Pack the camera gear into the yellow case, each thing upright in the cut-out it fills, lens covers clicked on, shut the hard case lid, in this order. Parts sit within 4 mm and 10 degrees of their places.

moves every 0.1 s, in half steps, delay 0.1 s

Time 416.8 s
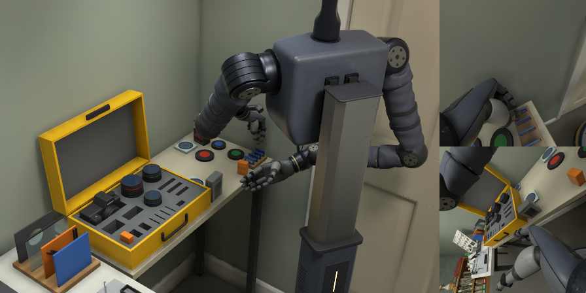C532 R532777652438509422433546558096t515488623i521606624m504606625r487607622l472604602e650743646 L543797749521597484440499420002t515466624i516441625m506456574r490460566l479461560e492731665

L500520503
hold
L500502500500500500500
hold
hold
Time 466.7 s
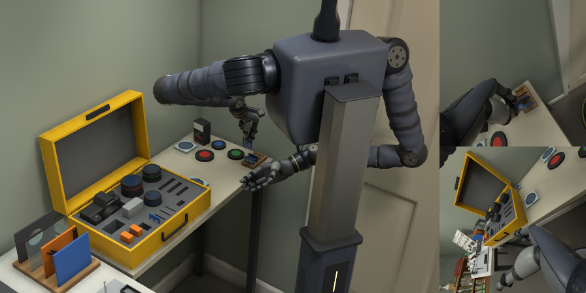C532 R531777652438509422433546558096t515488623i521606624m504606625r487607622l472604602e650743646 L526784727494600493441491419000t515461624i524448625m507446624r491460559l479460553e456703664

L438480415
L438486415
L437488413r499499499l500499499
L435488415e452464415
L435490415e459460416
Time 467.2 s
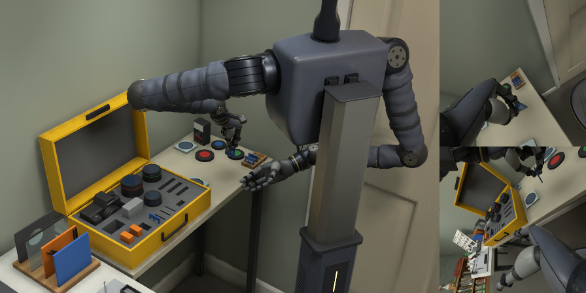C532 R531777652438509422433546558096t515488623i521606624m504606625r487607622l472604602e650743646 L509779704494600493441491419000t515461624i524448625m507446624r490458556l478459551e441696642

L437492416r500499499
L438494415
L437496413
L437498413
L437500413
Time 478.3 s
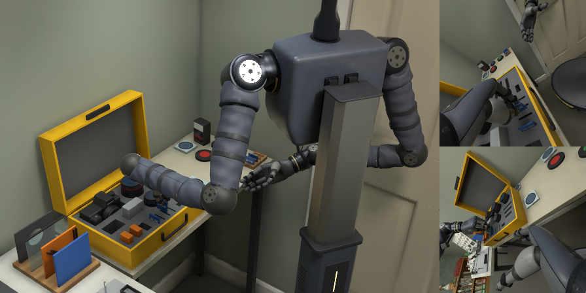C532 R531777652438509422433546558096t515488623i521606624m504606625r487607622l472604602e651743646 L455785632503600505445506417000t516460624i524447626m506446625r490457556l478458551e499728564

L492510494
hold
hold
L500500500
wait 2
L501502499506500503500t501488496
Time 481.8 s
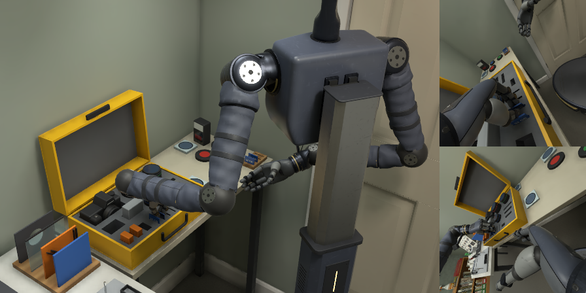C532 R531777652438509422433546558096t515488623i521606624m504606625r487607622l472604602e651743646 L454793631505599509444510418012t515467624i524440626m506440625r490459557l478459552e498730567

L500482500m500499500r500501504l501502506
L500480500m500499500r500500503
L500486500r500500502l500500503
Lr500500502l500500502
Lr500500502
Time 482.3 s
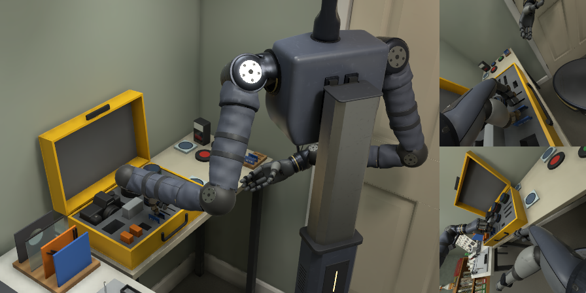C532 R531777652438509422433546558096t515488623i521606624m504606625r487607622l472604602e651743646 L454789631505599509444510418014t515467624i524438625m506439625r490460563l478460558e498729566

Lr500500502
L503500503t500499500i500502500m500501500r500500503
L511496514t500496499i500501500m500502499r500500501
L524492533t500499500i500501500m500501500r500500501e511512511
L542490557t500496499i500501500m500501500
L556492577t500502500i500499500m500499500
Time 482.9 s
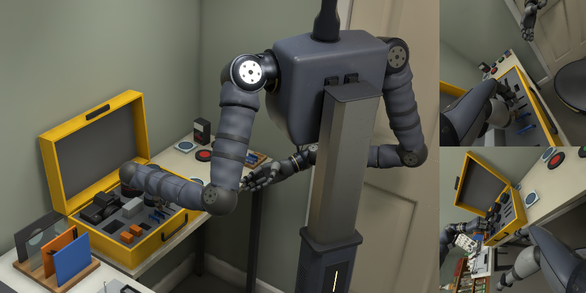C532 R531777652438509422433546558096t515488623i521606624m504606625r487607622l472604602e651743646 L458788636505599509444510418011t515465624i524440625m506440625r490460566l478461559e499730566

L563494584499500499500t500497499i500501499m500501499
L563496584497500500500t500502501i500500501m500500501
L562498585i500500501m500500501e517528540
L562498585499500501500e520530545
L563498584e517530548
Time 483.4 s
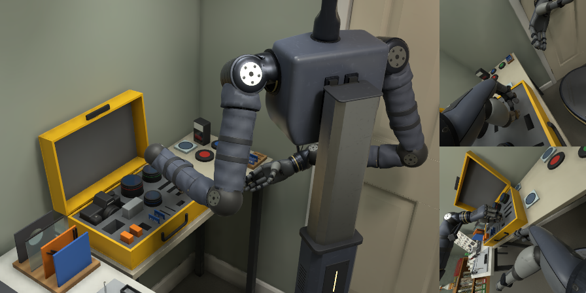C532 R531777652438509422433546558096t515488623i521606624m504606625r487607622l472604602e651743646 L474787658505600507444508418011t515466624i524440626m506440625r490460566l478461559e503737574

L563500584499502501500e515528550
L563502584499502501500e500522548
L563502584497500503500e488518545
L563504584497500503500e493520552
L562504585e487518558
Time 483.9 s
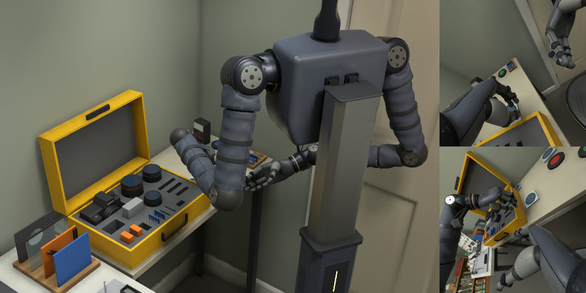C532 R531777652438509422433546558096t515488623i521606624m504606625r487607622l472604602e650743646 L491788681503600504443505418012t515466625i524440626m506440625r490460566l478461559e505743587

L563504584499502501500e487516564
L563506584497502503500e483514568
L563506584497500503500e478510572
L562508582496500501500e480508576
L563510584496502501500e478502583
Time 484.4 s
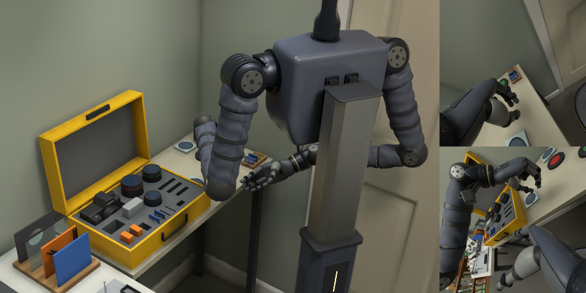C532 R531777652438509422433546558096t515488623i521606624m504606625r487607622l472604602e651743646 L510790706500600500442500418012t515466625i524440626m506440625r490460566l478461559e499748610

L565510585497502503500e470496589
L563512584496500504500e467490592
L562516582494500503500e473484597
L562518582496502501500e482478602
L559522580497502503500e492472600
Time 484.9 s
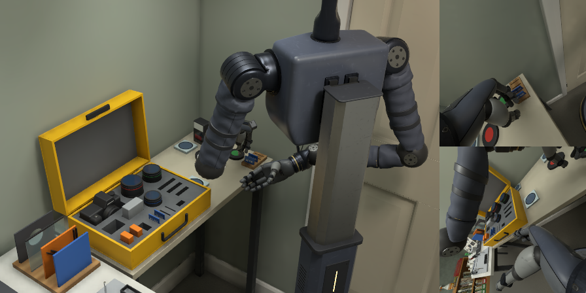C532 R531777652438509422433546558096t515488623i521606624m504606625r487607622l472604602e651743646 L527794728497600495441494419012t515466625i524440626m506440625r490460566l478461559e493745636

L549524567497500503500e511478582
L538524550499500501500
L524524530
L513520516500500500500
L504512504
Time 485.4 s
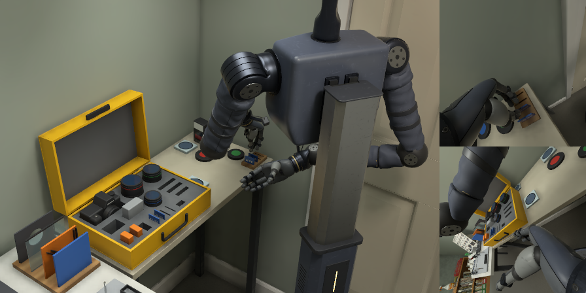C532 R532777652438509422433546558096t515488623i521606624m504606625r487607622l472604602e651743646 L536800740495600493441491420012t515466625i524440626m506440625r490460566l478461559e498741651

L501504501
hold
hold
L501508499
L500516497499500501500
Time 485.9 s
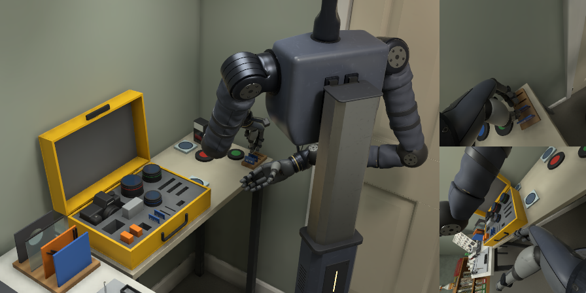C532 R531777652438509422433546558096t515488623i521606624m504606625r487607622l472604602e651743646 L536801740495600493441491420012t515466625i524440626m506440625r490460566l478461559e498741651

L499524499
L499528501
L500522500
L503510500
hold
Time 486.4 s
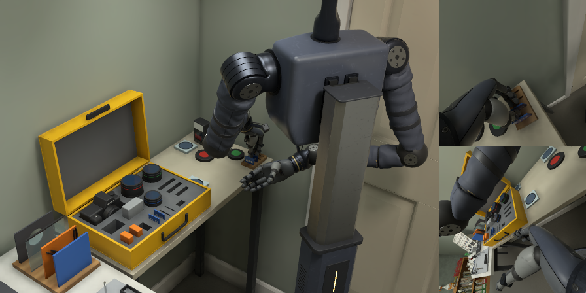C532 R531777652438509422433546558096t515488623i521606624m504606625r487607622l472604602e651743646 L536806740495600492441490420012t515466625i524440626m506440625r490460566l478461559e499741652

L500502500
hold
hold
Lt500495500i500505500m500505500
L500498500i500506500
Lt500494500i500507500m500506500
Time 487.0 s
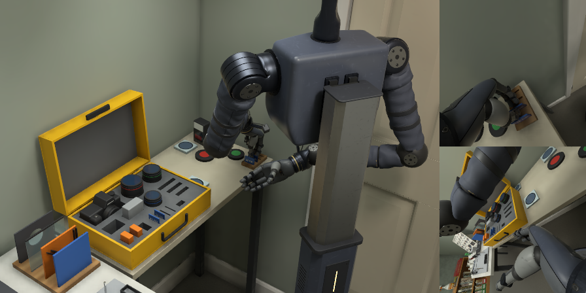C532 R531777652438509422433546558096t515488623i521606624m504606625r487607622l472604602e651743646 L536807740495600492441491420007t515464625i524442626m506442626r490460566l478461559e500741652

Lt500495500i500506500m500506500
Lt500498499i500504499m500503499
Lt501494497i499504498
Lt501487495i498505497m499504497r500500497l501500498
Lt502482493i499504497m499505497
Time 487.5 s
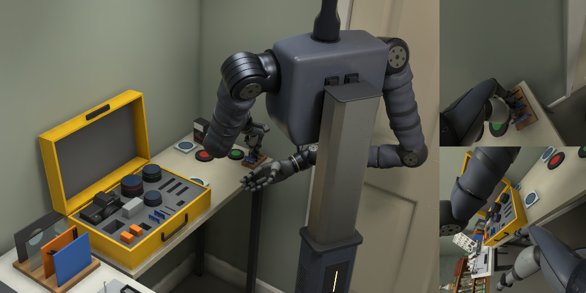C532 R531777652438509422433546558096t515488623i521606624m504606625r487607622l472604602e651743646 L536807740495600492441491420000t515463625i524449626m507447625r490460566l478461559e500741652

L500496500t502483494r500500497l501499497
L500484500i498505497r500500497
L499472499t502486495i498507497r500500497l500500498
L497458497r500500497l500500498
L494450489
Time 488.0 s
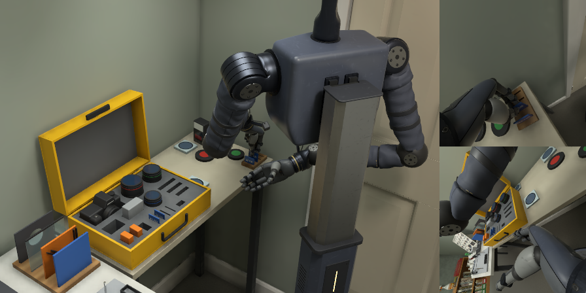C532 R531777652438509422433546558096t515488623i521606624m504606625r487607622l472604602e651743646 L536802740495600492441491420000t515460624i524446626m506446625r490460561l479460555e498741651

L489444460r500499497l500499498
L482446431e439502445
L471454414e427498435
L461464409r500499498l500499498
L450472412
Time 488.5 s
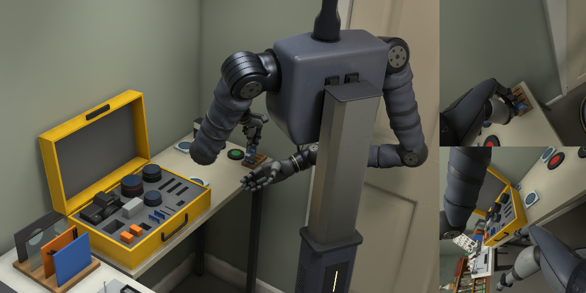C532 R532777652438509422433546558096t515488623i521606624m504606625r487607622l472604602e650743647 L531789725494600493441491420000t515460624i524447626m506446625r490459558l478459553e484742636

L441474418
L435480420r499498499
L433484423
L430486423
L430486423
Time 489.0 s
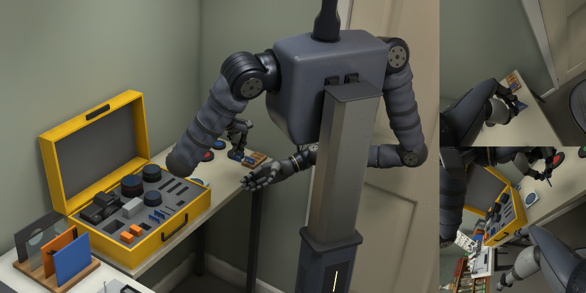C532 R531777652438509422433546558096t515488623i521606624m504606625r487607622l472604602e651743647 L514783703495600493441491420000t515460624i524447626m506446625r490457556l478458551e467735614

L430490423
L430492423
L430494423
L431496422
L431498422e455408435
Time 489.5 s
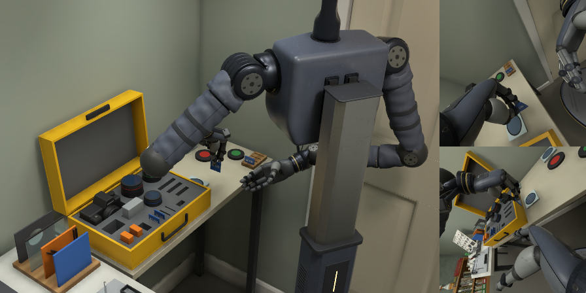C532 R531777652438509422433546558096t515488623i521606624m504606625r487607622l472604602e651743647 L495780683495600493441491420000t515460624i524447626m506446625r490457556l478458551e452716593

L433500420499500501500
L434502419
L434502419
L434504419
L438506423
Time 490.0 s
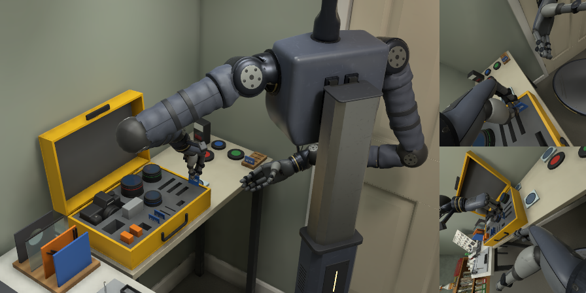C532 R531777652438509422433546558096t515488623i521606624m504606625r487607622l472604602e651743647 L477780661494600492441490420000t515460624i524447626m506446625r490457556l478458551e440682586

L452506443
L469504463499500499500
L476504470
L476504470499500501500t502487496i497508497
L473504470
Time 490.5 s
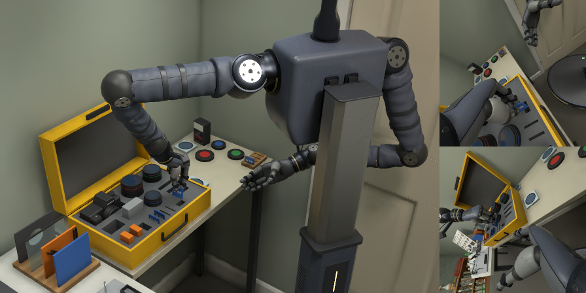C532 R531777652438509422433546558096t515488623i521606624m504606625r487607622l472604602e651743647 L468782649495600492441490420000t515460624i524447626m506446625r490457556l478458551e435666595

L475506469
L475510466
L473512462
L479514470
L486514480
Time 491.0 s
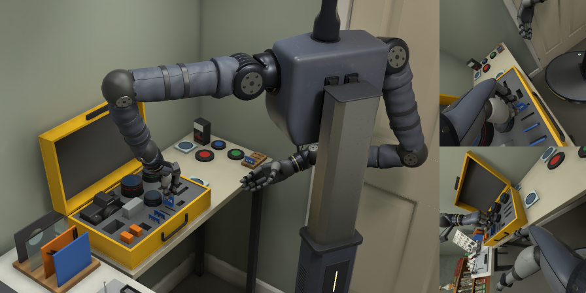C532 R531777652438509422433546558096t515488623i521606624m504606625r487607622l472604602e651743647 L460784640494599492441490420000t515460624i523446626m506446625r490457556l478458551e436664590

L494510489
L499506496
hold
hold
hold
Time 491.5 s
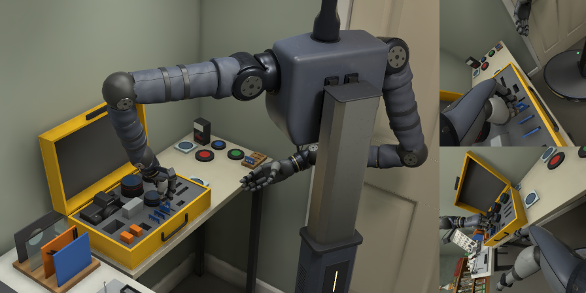C532 R531777652438509422433546558096t515488623i521606624m504606625r487607622l472604602e651743647 L458786637494599491441490420000t515460624i523447626m506446625r490457556l478458551e437665589

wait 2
Re499500501 Le503504492
hold
Lt501487495
Re499500499 Le503504492
L500500500
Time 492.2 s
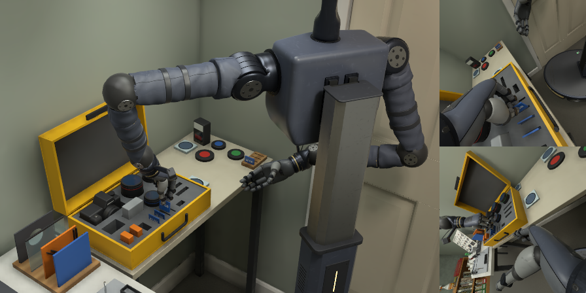C532 R531777652438509422433546558096t515488623i521606624m504606625r487607622l472604602e651743647 L458786637494599491441490420000t515460624i523447626m506446625r490457556l478458551e437666588

hold
Re500500500 Le503504492
hold
hold
Re500500500 Le503504492
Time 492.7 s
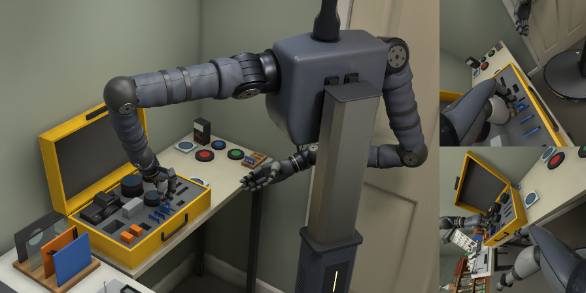C532 R531777652438509422433546558096t515488623i521606624m504606625r487607622l472604602e650743646 L458786637494599491441490420000t514460624i523447626m506446625r490457556l478458551e438667586

hold
hold
Re500500500 Le504504490
L500500497506500500500
L499502496517502500500
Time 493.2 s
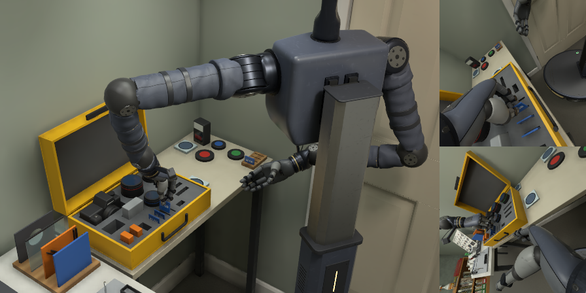C532 R531777652438509422433546558096t515488623i521606624m504606625r487607622l472604602e650743646 L458786637494599492441490420000t514460624i523447626m506446625r490457556l478458551e439668584

L500504492521502502500
L501500496517502503500
hold
L500500500503500500500
hold
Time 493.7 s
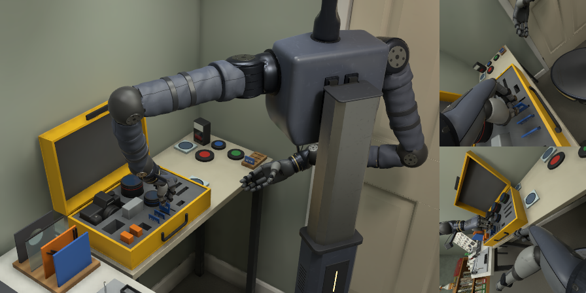C532 R531777652438509422433546558096t515488623i521606624m504606625r487607622l472604602e650743646 L458787636493600504440499420000t514460624i523447626m506446625r490457556l478458551e442670578

hold
L501500499
L501494499
L503476500
L501454501
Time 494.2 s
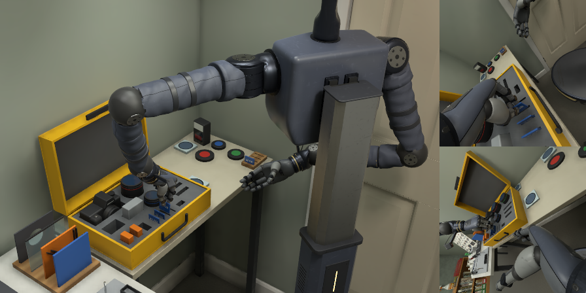C532 R531777652438509422433546558096t515488623i521606624m504606625r487607622l472604602e650743646 L458786637493600505440500420000t514460624i523447626m506446625r490457556l478458551e442670578

L501432501
L501422501
L500428500
L499444501
L500462503
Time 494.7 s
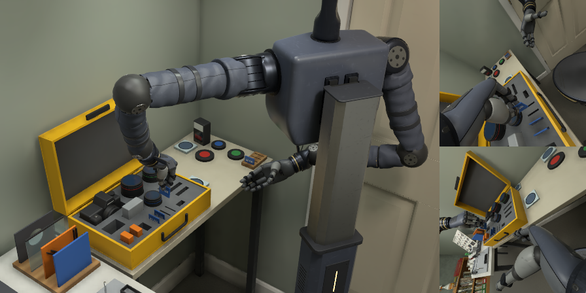C532 R532777652438509422433546558096t515488623i521606624m504606625r487607622l472604602e650743646 L458768637493600505440499420000t514460624i523447626m506446625r490457556l478458551e448655570

L500476503
L500488500
hold
hold
hold
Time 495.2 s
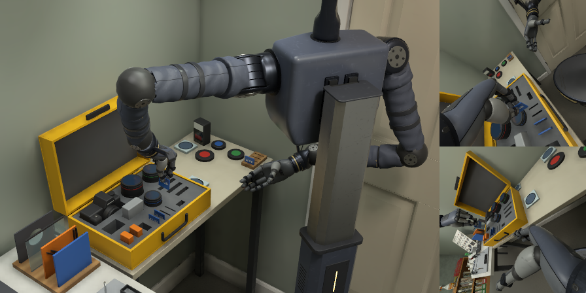C532 R531777652438509422433546558096t515488623i521606624m504606625r487607622l472604602e650743646 L458764637493600505440499420000t514460624i523447626m506446625r490457556l478458551e449653569

L501500504500502500500t500488496i499508497
L506498517501506499500
L514494534503510497500
L522488554504516493500
L534484571507522490500
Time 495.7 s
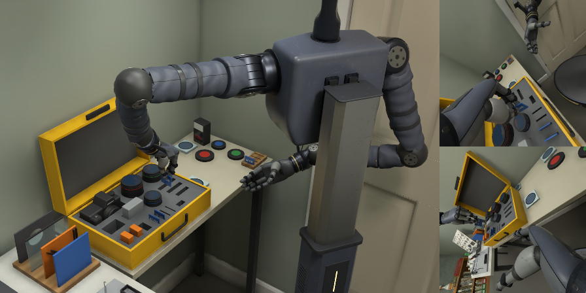C532 R531777652438509422433546558096t515488623i521606624m504606625r487607622l472604602e650743646 L461762644496600507434503425000t514460624i524447625m506446625r490457556l478458551e446655573

L546480584509528489500
L562476594510532487500
L573470597510532484500
L582464597511532483500
L587458591513532485500t501487495i499506497m500506497
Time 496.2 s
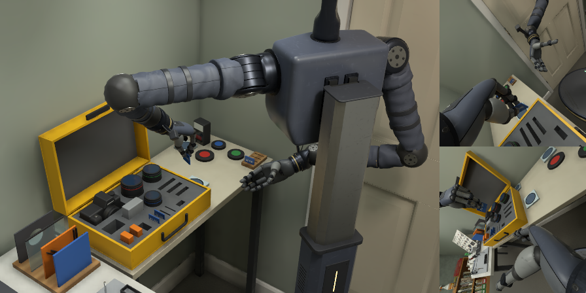C532 R531777652438509422433546558096t515488623i521606624m504606625r487607622l472604602e650743646 L479755668512598515417518447000t514460624i524447625m506446625r490457556l478458551e437667588

L589454584513530485500e483556568
L584452574513524485500e491566559
L576454560510520484500e498570547
L565454548511516486500e503560540
L552458541510512487500e504550535
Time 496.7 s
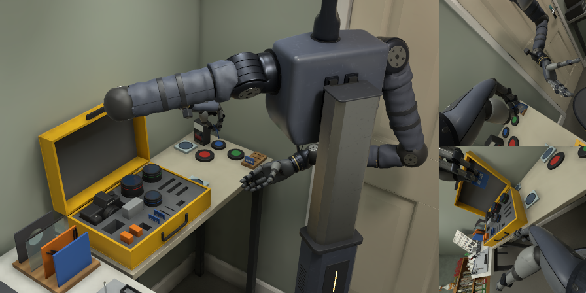C532 R531777652438509422433546558096t515488623i521606624m504606625r487607622l472604602e651743646 L501743687529594520411534469000t514460624i524447625m507446625r490457556l478458551e435684603

L538466530507508490500e506540525
L525476520506504494500e506528517
L514486511503502497500e503516509
hold
L500498500501500499500t502487496
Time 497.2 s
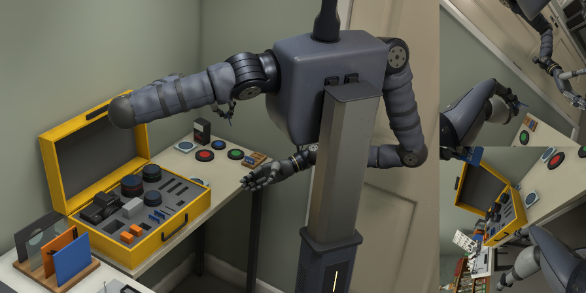C532 R531777652438509422433546558096t515488623i521606624m504606625r487607622l472604602e651743646 L507737692534591522412539474000t514460624i524447625m507446625r490457556l478458551e436690607

hold
hold
hold
L503500500499502501500
L507500501499504501500
